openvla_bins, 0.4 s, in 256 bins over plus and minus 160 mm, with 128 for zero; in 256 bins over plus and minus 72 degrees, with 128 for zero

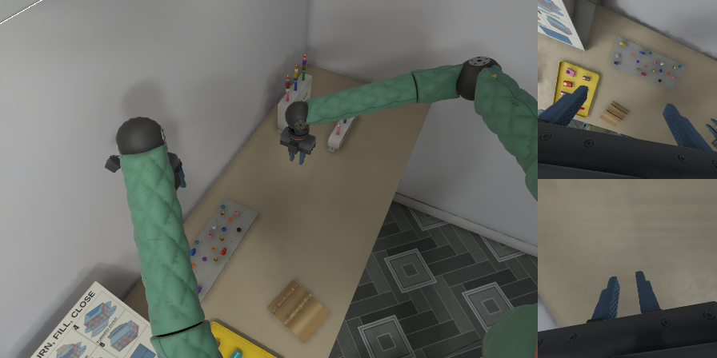R 99 -70 1294, 3 60 80, 88 36 -30, 25. L -231 55 845, 2 60 80, 33 -76 56, 110. Base. Camera 1123, -2 -60 -80

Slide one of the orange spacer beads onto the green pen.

67 174 117 128 128 128 58 128 128 128 128 128 128 255 128 128 128
